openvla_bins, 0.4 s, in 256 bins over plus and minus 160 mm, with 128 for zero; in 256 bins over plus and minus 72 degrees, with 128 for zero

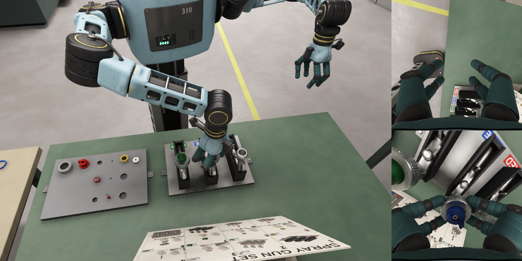R 52 88 706, -1 64 76, 67 -57 48, 29, tips 19 -24 110, 19 21 109, -19 20 109, -19 -22 109. L 404 -185 813, 1 71 71, 31 67 -68, 49, tips 19 33 131, 19 -33 131, -19 -33 131, -19 33 131. Base. Camera 715, 1 -64 -77

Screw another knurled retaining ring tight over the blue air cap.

128 128 128 128 128 128 88 128 123 131 128 135 132 128 136 132 128 121 132 128 128 128 128 128 128 113 128 128 128 128 128 128 128 128 128 128 128 128 128 128 128
